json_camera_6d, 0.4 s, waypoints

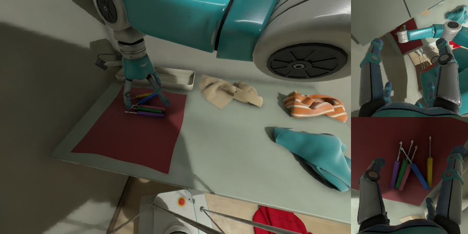R -100 -77 386, 0 62 79, 59 -64 50, 122, tips 0 -68 124, 93 0 111, 0 68 124, -95 0 109. L -80 -369 -54, 0 62 79, 99 -11 9, 126, tips 0 73 123, 73 0 123, 0 -73 123, -73 0 123. Base. Head -8 52. Camera 1090, 0 -61 -79
{"right": {"position": [-0.100, -0.077, 0.386], "rotation": [-0.808, -0.462, 0.365, 0.589, -0.636, 0.499], "gripper": 0.122, "thumb": [0.000, -0.068, 0.124], "index": [0.093, 0.000, 0.111], "middle": [0.000, 0.068, 0.124], "ring": [-0.095, 0.000, 0.109]}, "left": {"position": [-0.080, -0.369, -0.054], "rotation": [-0.139, -0.779, 0.612, 0.990, -0.109, 0.086], "gripper": 0.126, "thumb": [0.000, 0.073, 0.123], "index": [0.073, 0.000, 0.123], "middle": [0.000, -0.073, 0.123], "ring": [-0.073, 0.000, 0.123]}, "base": [0.000, 0.000, 0.000], "head": [-0.140, 0.908]}

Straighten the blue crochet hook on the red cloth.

{"right": {"position": [-0.102, -0.077, 0.392], "rotation": [-0.948, -0.248, 0.200, 0.318, -0.745, 0.586], "gripper": 0.109, "thumb": [0.000, -0.061, 0.124], "index": [0.096, 0.000, 0.109], "middle": [0.000, 0.060, 0.124], "ring": [-0.096, 0.000, 0.109]}, "left": {"position": [-0.079, -0.369, -0.054], "rotation": [-0.140, -0.781, 0.609, 0.990, -0.110, 0.086], "gripper": 0.126, "thumb": [0.000, 0.073, 0.123], "index": [0.073, 0.000, 0.123], "middle": [0.000, -0.073, 0.123], "ring": [-0.073, 0.000, 0.123]}, "base": [0.000, 0.000, 0.000], "head": [-0.140, 0.908]}
